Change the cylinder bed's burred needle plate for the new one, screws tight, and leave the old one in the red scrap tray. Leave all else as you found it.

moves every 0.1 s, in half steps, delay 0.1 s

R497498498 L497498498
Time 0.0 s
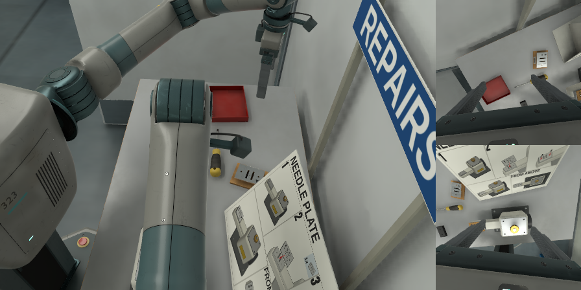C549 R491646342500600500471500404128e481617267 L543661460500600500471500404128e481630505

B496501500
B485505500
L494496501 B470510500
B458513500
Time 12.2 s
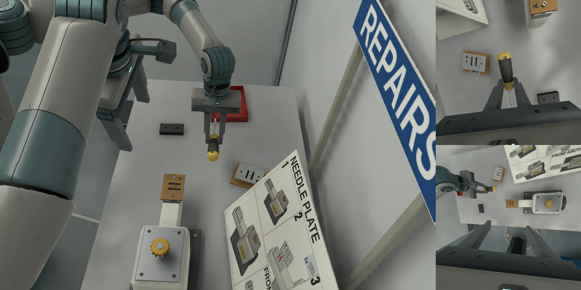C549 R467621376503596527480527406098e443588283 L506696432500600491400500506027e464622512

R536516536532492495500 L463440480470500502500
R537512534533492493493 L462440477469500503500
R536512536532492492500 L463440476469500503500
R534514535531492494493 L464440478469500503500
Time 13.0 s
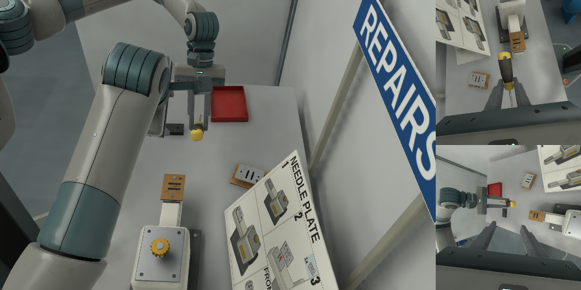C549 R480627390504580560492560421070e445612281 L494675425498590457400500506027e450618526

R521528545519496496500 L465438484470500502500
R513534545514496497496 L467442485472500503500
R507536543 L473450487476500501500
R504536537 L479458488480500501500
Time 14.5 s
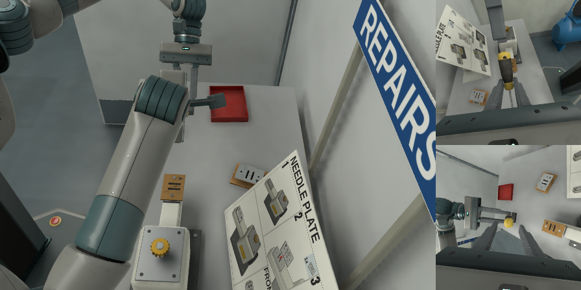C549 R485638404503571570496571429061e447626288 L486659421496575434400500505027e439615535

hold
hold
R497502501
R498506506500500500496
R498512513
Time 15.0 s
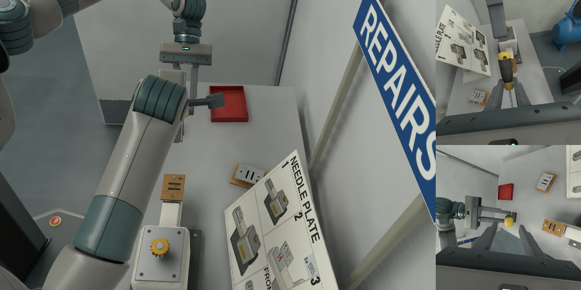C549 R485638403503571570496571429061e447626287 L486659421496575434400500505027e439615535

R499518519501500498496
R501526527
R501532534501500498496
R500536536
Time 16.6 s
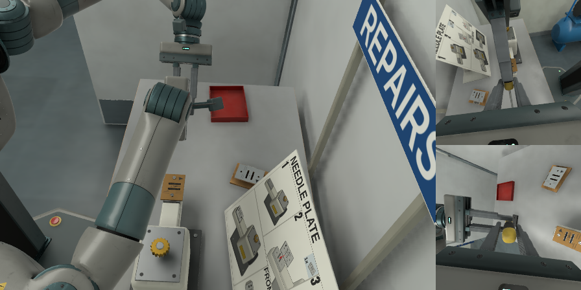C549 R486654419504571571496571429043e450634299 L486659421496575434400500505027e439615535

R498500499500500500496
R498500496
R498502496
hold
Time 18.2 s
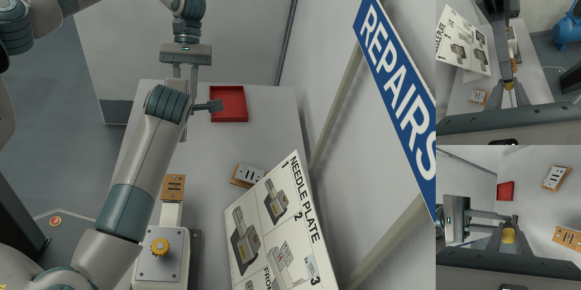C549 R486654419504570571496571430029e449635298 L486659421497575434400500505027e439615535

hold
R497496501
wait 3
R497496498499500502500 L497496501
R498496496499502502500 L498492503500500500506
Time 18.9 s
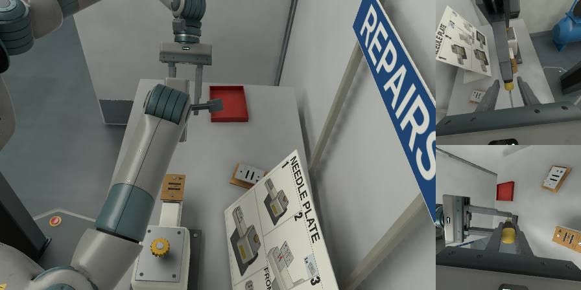C549 R486654419504571571496571430029e449635298 L486658421497574433400501505050e438615535

R497496493495506504500 L497486508
R496496488491508503500 L498482513500500500508
R494496484487512506500 L498476521
R493494478484516506500 L499474526500500500506
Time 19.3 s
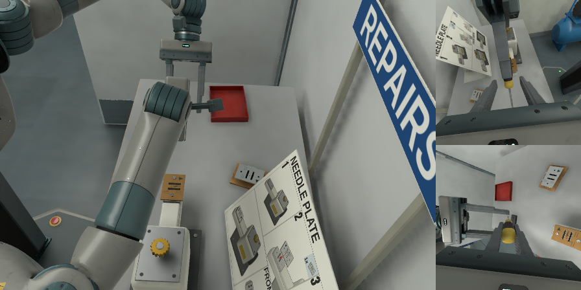C549 R486654418505573569493569428029e450633298 L486657422497574433400500505064e437615535

R492494476483518508500 L500478529
R493492474480520508500 L498490528
R493492474479522510500 L501508524
R493490474476522511500 L503526521
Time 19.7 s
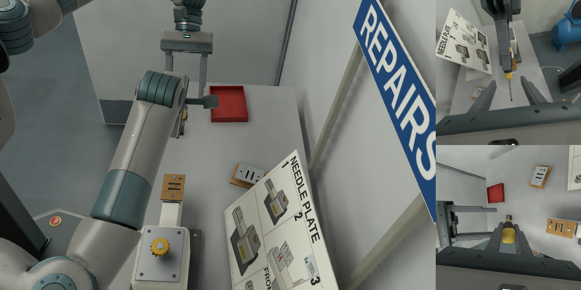C549 R485653414508579560483561422029e451627298 L486654427497574433400500505070e434614537

R493490474476522511500 L503538514
R493490474479522510500 L500544507
R492490473479522510500 L496546495
R492492473479522510500 L493546486
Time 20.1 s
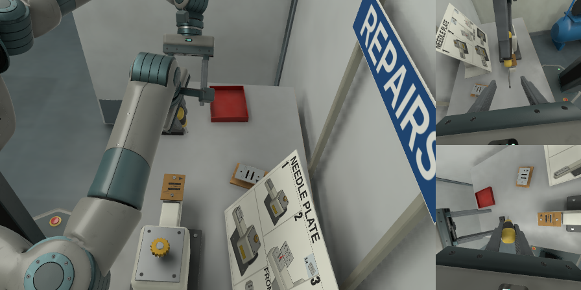C549 R484652410510587548469548418029e452618300 L487660430496574433400500506070e432614538

R492494473477522509500 L488546478
R492496473477520509500 L488544475
R491498474477520509500 L489544473e518508491
R492498473479522510500 L490544472
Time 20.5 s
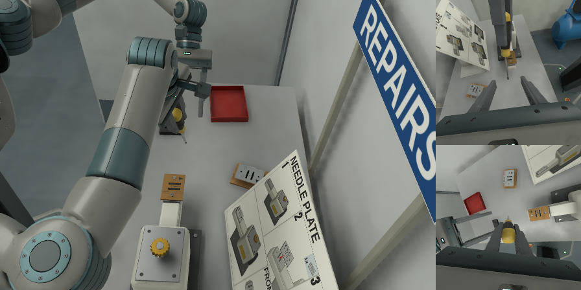C549 R483652406510593536457537418029e453610304 L486667428496574433400500506070e433616538

R490498472479522510500 L490544472
R488496471479522510500 L487544472
R488496471476522511500 L486542474
R488496471476522511500 L485542476
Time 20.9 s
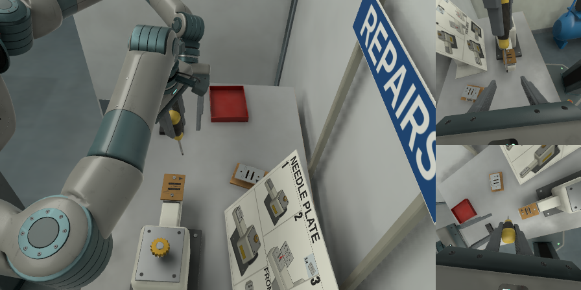C549 R482652401507597521443521421029e454604307 L485676423496574433400500506070e436618536

R491498474479520510500 L485540476500498500500
R489498476480518508500 L486536474
R493498478484516506500 L487532477
R493498481487514506500 L488526482
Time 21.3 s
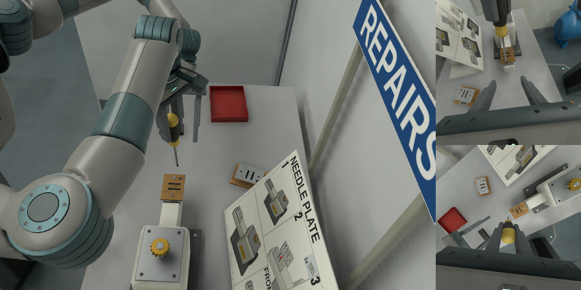C549 R481652397503600507433507426029e454600312 L483683419497574433400500505070e439621534

R494498487491510503500 L492518487
R494496491 L494510491
R496496495497502501500
hold
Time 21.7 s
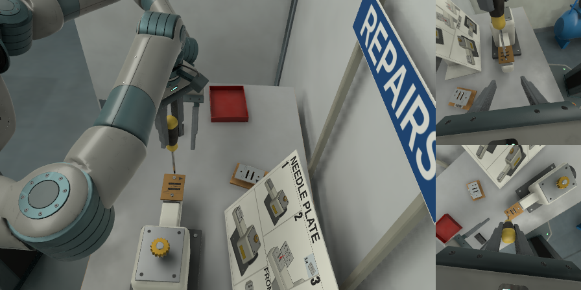C549 R480652394501600501428501431029e454598314 L481687416497574433400500505070e440622533

hold
hold
R497498498 L498498499
R496500495
R494502494
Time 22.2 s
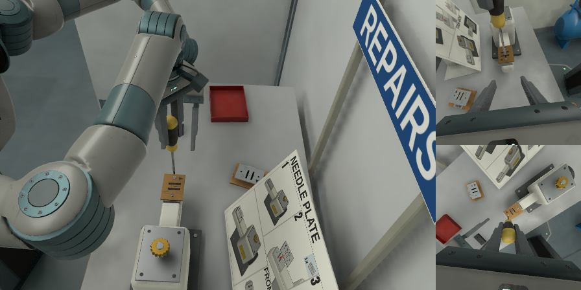C549 R480652394500600500428500431029e454598314 L481688416497574433400500505070e440622533

R494502494
R494500494
hold
R497498498
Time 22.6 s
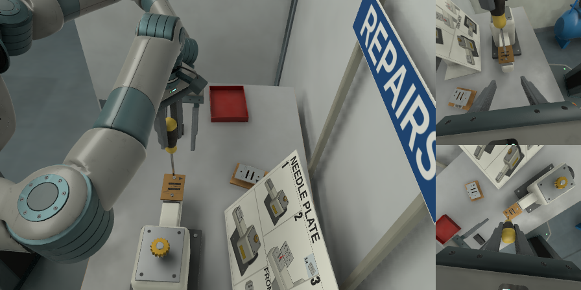C549 R480652393500600500428500431029e454598313 L481688416497574433400500505070e440622533

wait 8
R496496499
R497494501
hold
hold
hold
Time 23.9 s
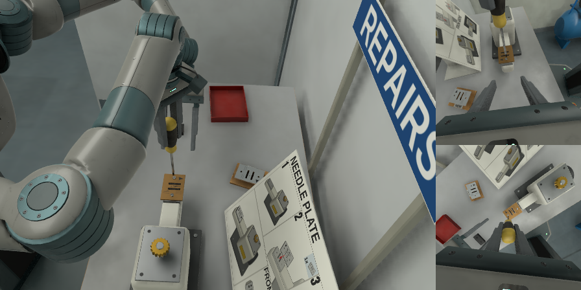C549 R480652393500600500428500431029e454598313 L481688416497574433400500505070e440622533

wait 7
R497498498
R497500498
hold
R497502498
R497502498
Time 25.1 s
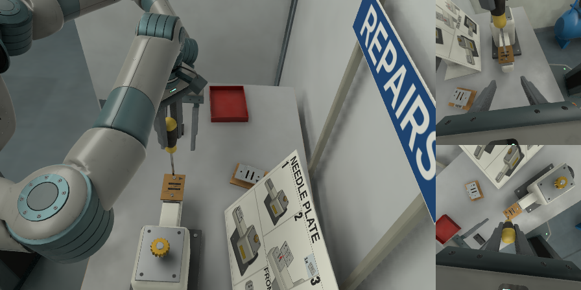C549 R480652393500600500428500431029e454598313 L481688416497574433400500505070e440622533

R497502498
R498502499
R498502499
hold
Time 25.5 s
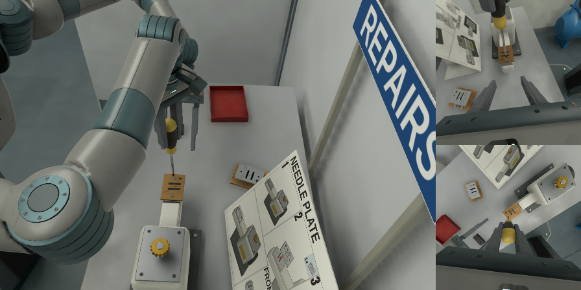C549 R480653393500600500428500431029e454598313 L481688416497574433400500505070e440622533

R496502499
R496502499
R497502498
R498502499
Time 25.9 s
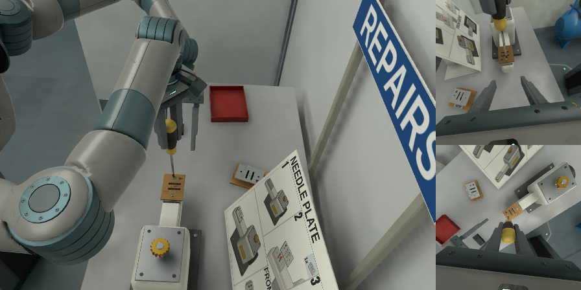C549 R479654393500600500428500431029e454599313 L481688416497574433400500505070e440622533

R498502499
R498502499
R497502498
R497502498
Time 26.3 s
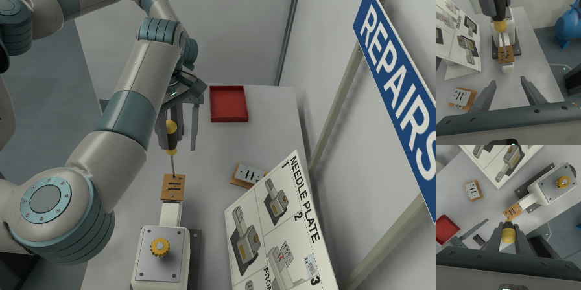C549 R480654393500600500428500431029e454599313 L481688416497574433400500505070e440622533

hold
hold
hold
R498498499500500500500
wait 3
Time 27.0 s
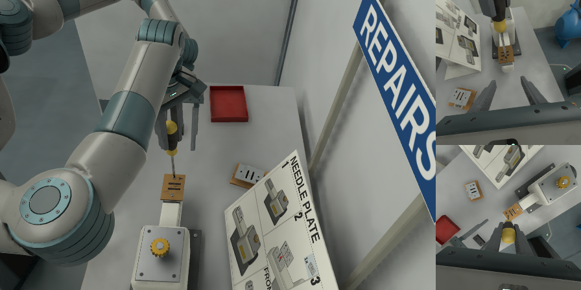C549 R480655393501600500428501431029e454599313 L481688416497574433400500505070e440623533

hold
hold
R497500498
hold
R497502498
hold
hold
R496502499
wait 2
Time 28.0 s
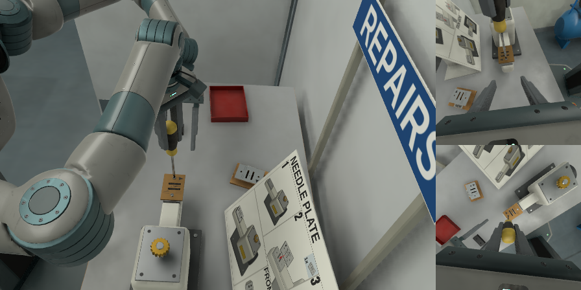C549 R480655393501600500428501431029e454600312 L481688416497574433400500505070e440622533

hold
hold
R498502499
hold
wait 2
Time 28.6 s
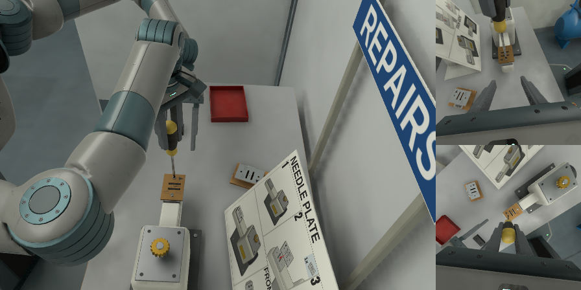C549 R480655393501600500428501431029e454599313 L481688416497574433400500505070e440623533

R498502496
hold
R497500498
hold
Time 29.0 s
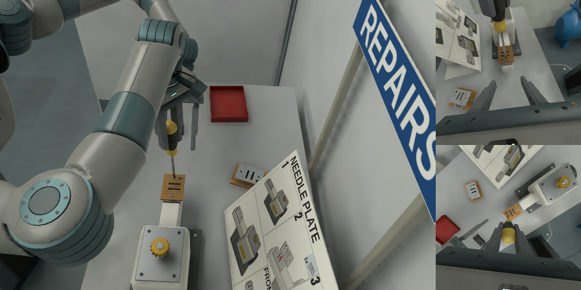C549 R480655393501600501428501431029e454600312 L481688416497574433400500505070e440623533

R496502499
hold
R497502501
hold
hold
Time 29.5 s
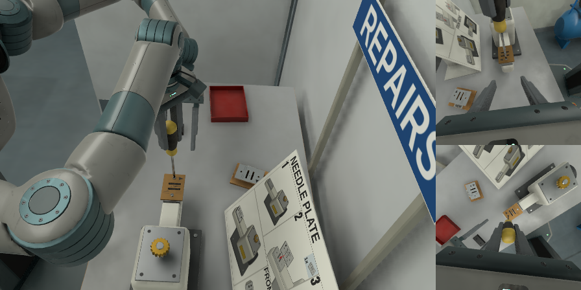C549 R480655393501600500428501431029e454599312 L481687416497574433400500505070e440623533

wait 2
R497500498
hold
R497502498
hold
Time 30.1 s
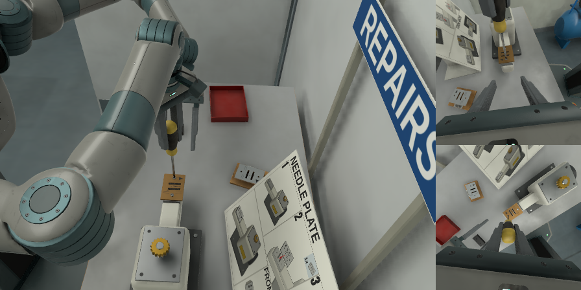C549 R480655393501600500428501431029e454599313 L481688416497574433400500505070e440623533

R497502498
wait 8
R497500498
hold
hold
R498496499
R498494499
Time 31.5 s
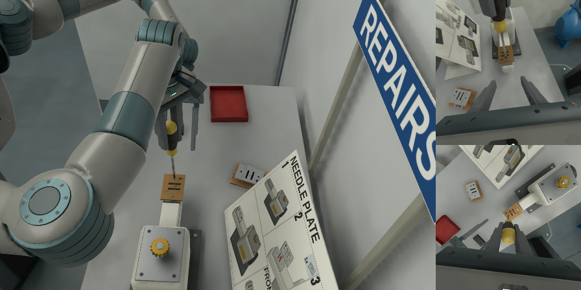C549 R480655393501600501428501431029e454600312 L481688416497574433400500505070e440623533

R500492500499500502500
R498490499
R498492499
hold
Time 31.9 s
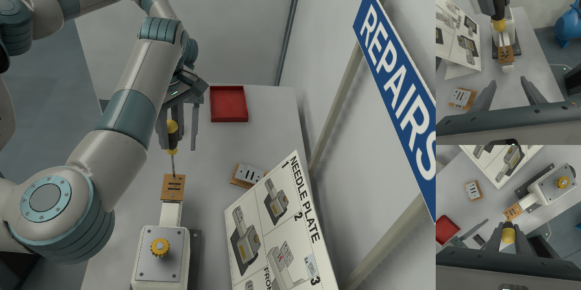C549 R480654393500600500428500431029e454599313 L481688416497574433400500505070e440623533

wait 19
R497498498
hold
R495498497
hold
hold
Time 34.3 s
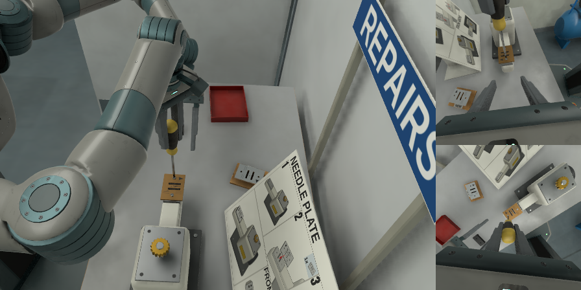C549 R480654393500600500428500431029e454599313 L481688416497574433400500505070e440622533

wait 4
R497496498
R497494498
R497492498
R497490501
R497490501
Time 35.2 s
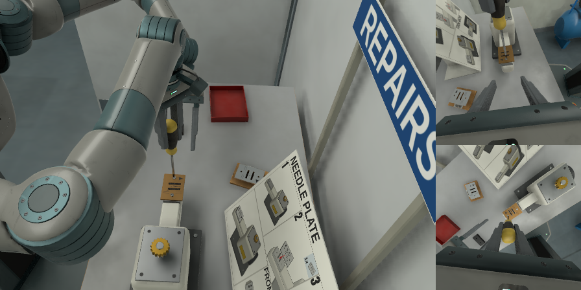C549 R480653393500600500428500431029e454599313 L481688416497574433400500505070e440622533

hold
hold
hold
R497498498500520500500
